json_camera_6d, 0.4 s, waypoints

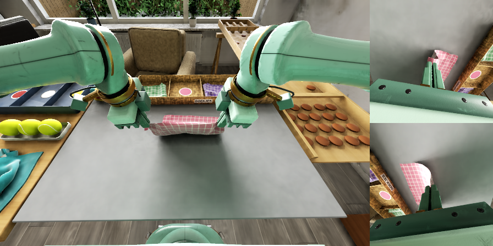R 110 -2 369, -11 48 87, -1 88 -48, 2. L -118 -1 366, 10 48 87, -3 -88 48, 1. Base. Head 0 52. Camera 1206, 0 -62 -78
{"right": {"position": [0.110, -0.002, 0.369], "rotation": [0.994, 0.060, 0.089, -0.010, 0.876, -0.482], "gripper": 0.002}, "left": {"position": [-0.118, -0.001, 0.366], "rotation": [-0.994, 0.074, 0.078, -0.027, -0.875, 0.483], "gripper": 0.001}, "base": [0.000, 0.000, 0.000], "head": [-0.002, 0.901]}

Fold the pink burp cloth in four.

{"right": {"position": [0.110, 0.048, 0.368], "rotation": [0.995, 0.057, 0.080, 0.000, 0.813, -0.583], "gripper": 0.005}, "left": {"position": [-0.118, 0.049, 0.364], "rotation": [-0.995, 0.074, 0.070, -0.019, -0.812, 0.583], "gripper": 0.003}, "base": [0.000, 0.000, 0.000], "head": [-0.003, 0.900]}
